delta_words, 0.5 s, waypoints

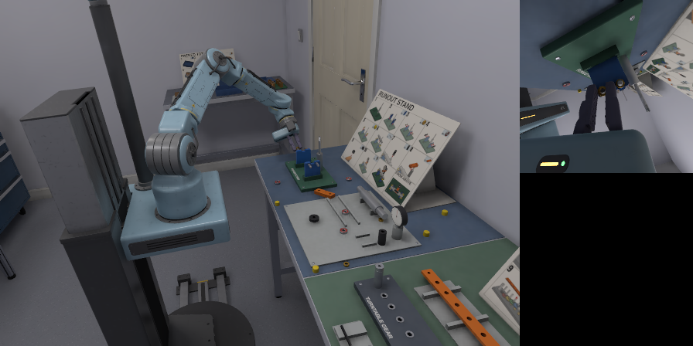R 106 534 1221, 30 71 -64, 95 -26 16, 13. Base. Camera 611, -4 46 89, 100 8 0

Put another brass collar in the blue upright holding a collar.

R right 2 near 10 close 7 B500500500
